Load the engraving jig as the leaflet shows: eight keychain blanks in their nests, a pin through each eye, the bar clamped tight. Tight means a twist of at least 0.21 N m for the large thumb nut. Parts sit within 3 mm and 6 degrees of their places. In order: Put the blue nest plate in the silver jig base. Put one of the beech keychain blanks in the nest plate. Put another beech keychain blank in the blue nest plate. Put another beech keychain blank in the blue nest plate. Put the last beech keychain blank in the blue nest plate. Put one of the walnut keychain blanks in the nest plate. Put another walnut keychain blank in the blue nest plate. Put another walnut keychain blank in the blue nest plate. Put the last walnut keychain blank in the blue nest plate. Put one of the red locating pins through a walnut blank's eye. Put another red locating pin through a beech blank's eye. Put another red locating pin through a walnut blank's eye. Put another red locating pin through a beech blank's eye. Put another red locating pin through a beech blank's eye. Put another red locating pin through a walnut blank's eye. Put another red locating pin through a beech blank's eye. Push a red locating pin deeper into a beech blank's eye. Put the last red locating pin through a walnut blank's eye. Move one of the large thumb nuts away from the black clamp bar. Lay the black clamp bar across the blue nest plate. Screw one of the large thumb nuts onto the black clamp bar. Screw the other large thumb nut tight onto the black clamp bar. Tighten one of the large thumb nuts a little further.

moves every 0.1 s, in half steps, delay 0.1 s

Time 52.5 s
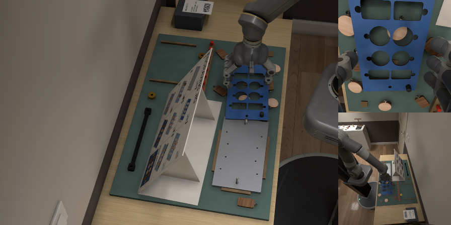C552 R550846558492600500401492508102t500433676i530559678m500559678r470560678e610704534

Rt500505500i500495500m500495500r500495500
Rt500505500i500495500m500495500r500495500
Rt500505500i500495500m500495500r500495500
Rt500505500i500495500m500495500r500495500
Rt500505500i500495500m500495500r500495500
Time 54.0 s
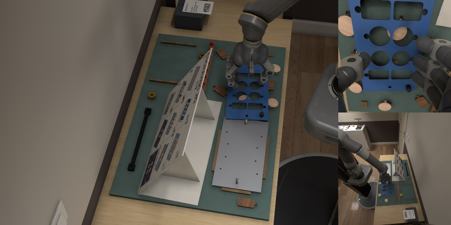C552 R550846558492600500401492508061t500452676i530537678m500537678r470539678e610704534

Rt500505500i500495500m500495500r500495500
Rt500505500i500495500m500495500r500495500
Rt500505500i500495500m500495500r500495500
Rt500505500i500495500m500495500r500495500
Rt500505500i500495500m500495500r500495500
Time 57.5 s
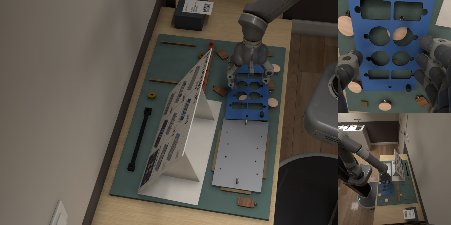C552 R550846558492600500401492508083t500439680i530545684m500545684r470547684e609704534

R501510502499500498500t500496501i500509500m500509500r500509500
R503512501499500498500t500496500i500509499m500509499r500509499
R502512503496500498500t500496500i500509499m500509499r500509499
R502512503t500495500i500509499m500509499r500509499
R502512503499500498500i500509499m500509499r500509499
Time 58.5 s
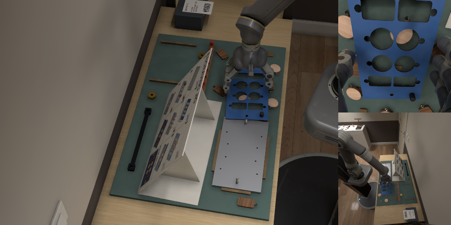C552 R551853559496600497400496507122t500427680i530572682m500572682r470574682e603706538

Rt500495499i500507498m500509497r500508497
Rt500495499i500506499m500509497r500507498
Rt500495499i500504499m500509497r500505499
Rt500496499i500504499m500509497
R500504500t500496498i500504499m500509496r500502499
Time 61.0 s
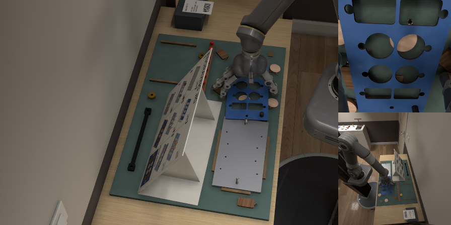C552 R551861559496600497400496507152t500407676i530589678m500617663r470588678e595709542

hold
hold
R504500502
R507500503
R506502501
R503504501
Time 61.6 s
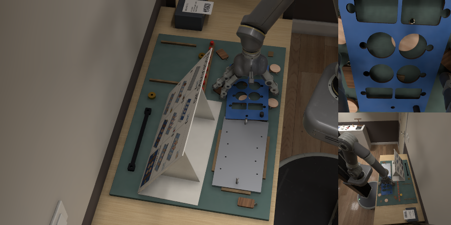C552 R552861559496600497400496507152t500407676i530589678m500618663r470588678e596709542

R500504500
R500504500
hold
hold
hold
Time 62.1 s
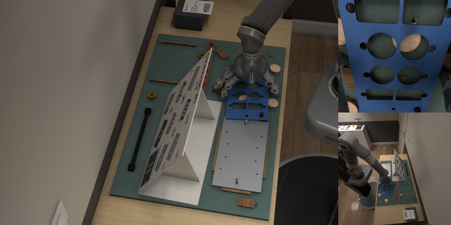C552 R552862559496600497400496507152t500407676i530589678m500618663r470588678e595709543

Rt500496497i500501499r500497500
Rt500494497i500491503r500491503
Rt500510505r500491503
Rt500513506i500491503r500491503
Rt500513506i500491502r500491502
Rt500513505i500491502r500491502
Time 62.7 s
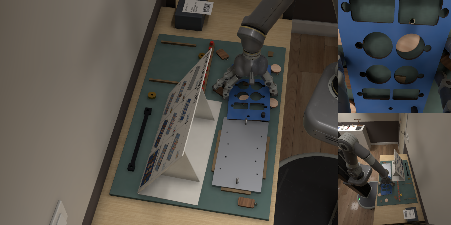C552 R552862559496600497400496507152t500413679i530580681m500618663r470579681e595709543

Rt500513505i500491502r500491502
Ri500491502r500491502
Rt500513505
Rt500513505
hold
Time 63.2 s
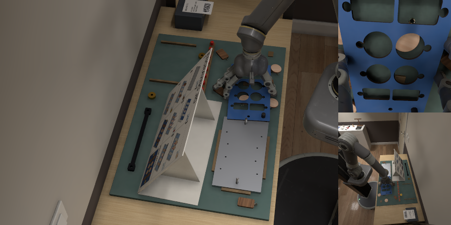C552 R552862559496600497400496507152t500414680i530578681m500618663r470578681e595709542

hold
R500500500
R498496501
R499490498
R499484498
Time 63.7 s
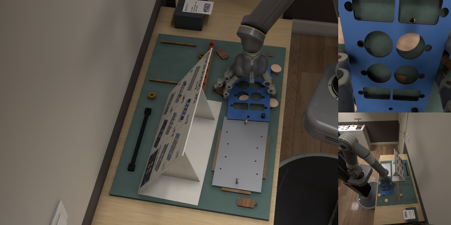C552 R552862559497600497400497507152t500416681i530579681m500618663r470579681e595709542

R500482500
R502480499
R501472494t500507502i500496501r500495501
R503462486500502500500t500505501
R500502500500500500500t500504501r500499500
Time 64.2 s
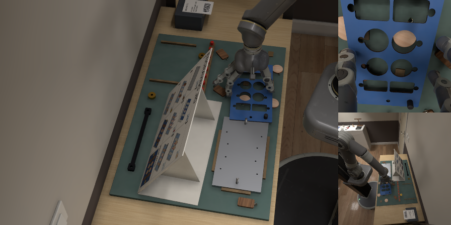C552 R553855558496600497400496507152t500428685i530570683m500618663r470569683e601707539

R498520508
hold
hold
hold
R504500502501500502500t500494498i500516496m500485509r500514497
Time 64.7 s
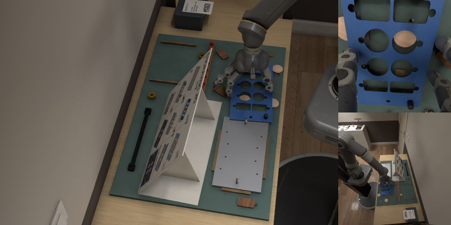C552 R553856558496600497400496507152t500431685i530569684m500618663r470568683e601707539

R508500505t500476491i500522495m500473516r500520496
R509498504502500503500t500477491i500518495m500476513r500518496
R508498505502500503500m500486507r500510497
R509500504502500503500
R509500504502500503500
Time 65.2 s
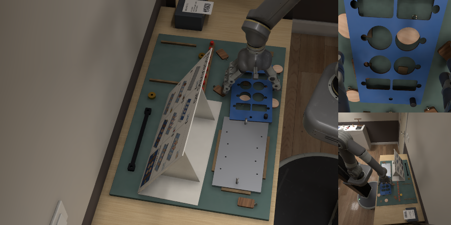C552 R555856560494600498400494507152t500409677i530590678m500592677r470589678e603706538

R508498502r500501500
R506498501501500502500
hold
R503502501
hold
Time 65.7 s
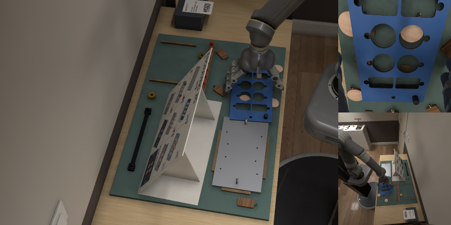C552 R556855560492600499401492507152t500407676i530590678m500591678r470591678e605705537

R500500500
R500502500
R500512500
R500522500
R498526501498500501500
R499526503
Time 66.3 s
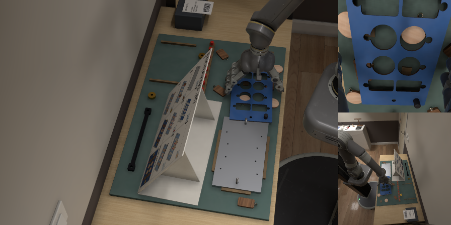C552 R556858560492600499401492507152t500407676i530590678m500591678r470590678e603706539

R499520503
R500512500
hold
hold
hold
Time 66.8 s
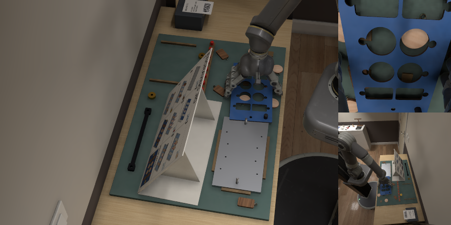C552 R556863560491600498401491507152t500407676i530590678m500591678r470590678e598708542

Rt500504500i500496500m500495501r500496500
Rt500505500i500495500m500494501r500495500
Ri500495500r500495500
Rt500503499i500496500m500495500r500496500
Rt500503499i500496500m500495500r500496500
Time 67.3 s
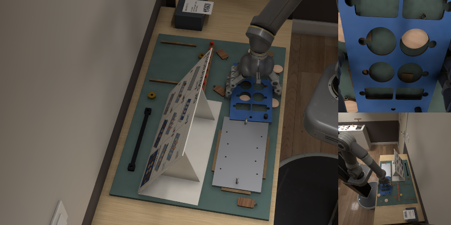C552 R556863560491600499401491507152t500412677i530585678m500587678r470585678e598708542

Rt500503500i500496500m500495501r500496500
Rt500503500i500496500m500494501r500496500
Rt500503500i500496500m500494501r500496500
Rt500499500i500501500r500501500
Rm500494500
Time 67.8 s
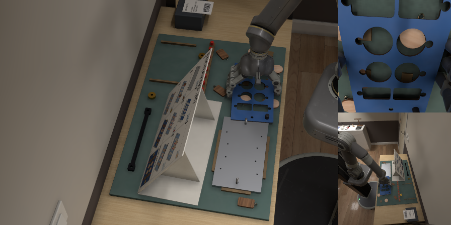C552 R556863560491600499401491507145t500415676i530580678m500584678r470580678e599708542

Rt500499500m500494500
Rm500493501
Rm500492501
Rt500503500m500497501
Rt500508502i500497501m500496502r500497501
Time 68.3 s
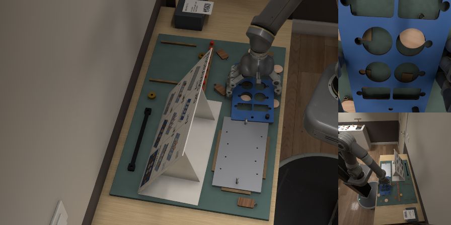C552 R556863560491600499401491507142t500414676i530582678m500579677r470582678e599708542

Rt500514504i500494502m500494502r500494502
Rt500517504i500492502m500491502r500492502
Rm500489502
hold
Rm500489502
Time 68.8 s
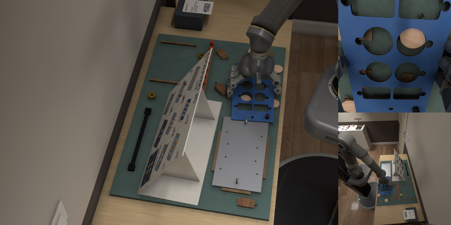C552 R556863560491600498401491507139t500417676i530579679m500579678r470579679e599708542

hold
hold
Rt500514503
R500502504t500507501i500497500m500495501r500497500
R501500509t500499500i500501500m500501500r500501500
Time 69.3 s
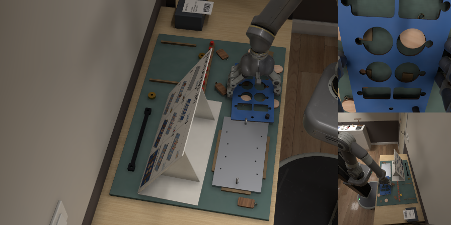C552 R556863560491600499401491507139t500417676i530579679m500579678r470579679e599708542

R501502506t500499500i500502500m500502500r500502500
R501504502501500497500t500498500i500503500m500503500r500503500
R500504500t500498500
hold
Rm500503500
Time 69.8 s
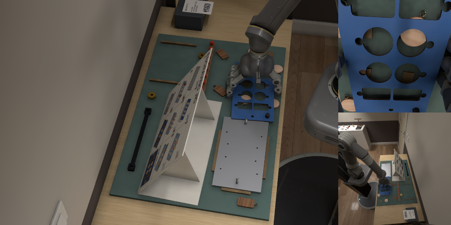C552 R556863561492600499401492507145t500414676i530583679m500582677r470583679e598708542

Ri500501500
Rt500506500i500497499m500493500r500497499
Rm500493501
Rt500505500i500496500m500493501r500496500
Rt500500501i500500501m500498501r500499500
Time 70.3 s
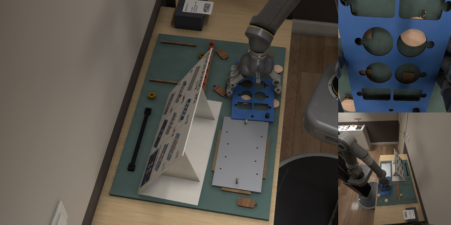C552 R556863561492600499401492507141t500416675i530581678m500580677r470581678e598708542

Rt500506502i500497501m500495501r500497501
Rt500513504i500494502m500493502r500494502
Rt500517504i500492502m500491502r500493502
Rr500493502
Ri500492501m500490502r500492502
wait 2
R500496500
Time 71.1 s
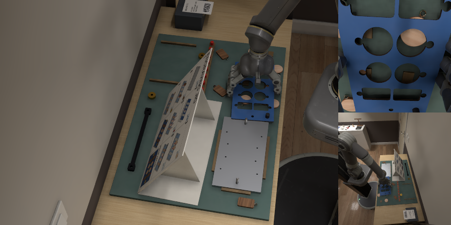C552 R556863561492600499401492507139t500417676i530579678m500579678r470579678e598708542

R500494500
R500490500
R500486500
R500482500
R501478497
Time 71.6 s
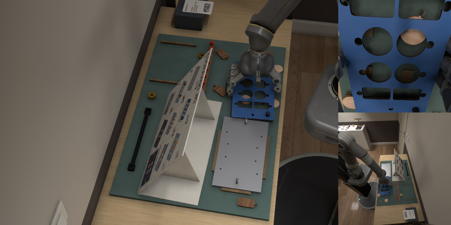C552 R556861561492600499401492507139t500417676i530579678m500579678r470579679e600707541

R498468489
R496460479
R489466455499502498500
R483480431
R477492413500502500500
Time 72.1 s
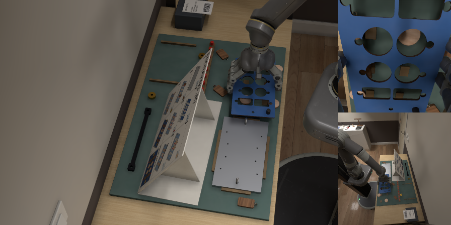C552 R555852556492600499401493508139t500417676i530579678m500579678r470579679e608705535

R478498403
R480498399498502501500
R482498398498504501500
R482498398498504501500
R482498398
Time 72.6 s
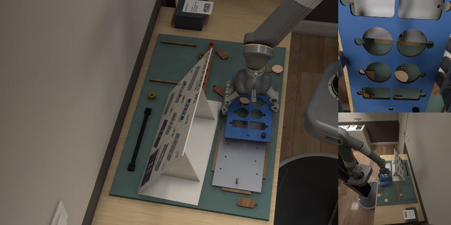C552 R549851529492600500401492511139t500417676i530579678m500579678r470579679e608704529

R477498401497502499500
R472496402497504499500
R472496405498504501500
R476498411
R482498433498502501500
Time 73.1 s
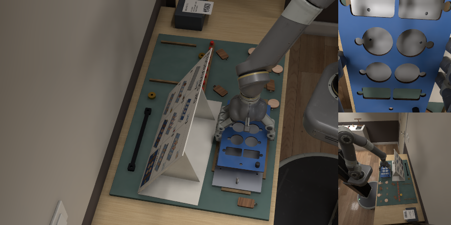C552 R543850502492600500401492514139t500417676i530579678m500579678r470579679e600706524

R489498460
R497500483
hold
hold
hold
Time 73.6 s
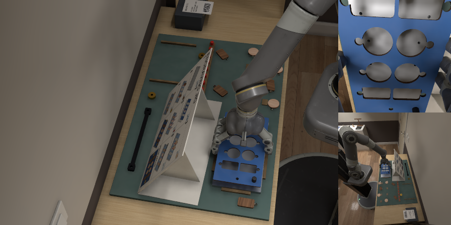C552 R540850491492600500401492515139t500417676i530579678m500579678r470579679e596707521

hold
R501506509
R503512517502500499500
R505514520
R503514517
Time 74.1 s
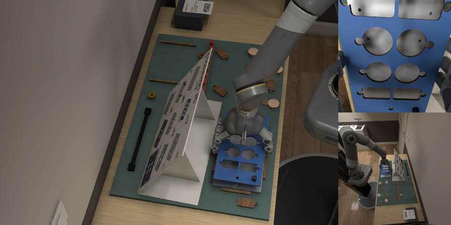C552 R541852493492600500401492515139t500417676i530579678m500579678r470579679e595708522

R502512511502500499500
R502508503
hold
R503500501
R501500502
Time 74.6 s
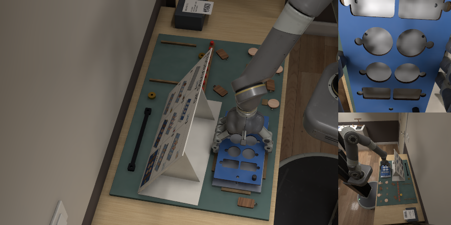C552 R541855495493600501401493515139t500417676i530579678m500579678r470579679e593708522

Ri500491502m500491502r500493501
hold
hold
R498500501500498500500
hold
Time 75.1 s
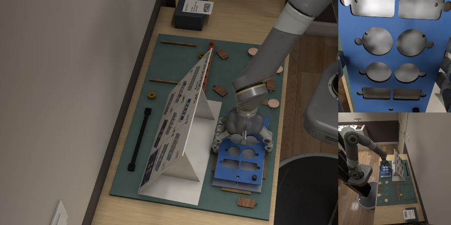C552 R541855496493600501401493515139t500417676i530579678m500579678r470579678e593708522

hold
hold
R503502501
R503506501
R500510500
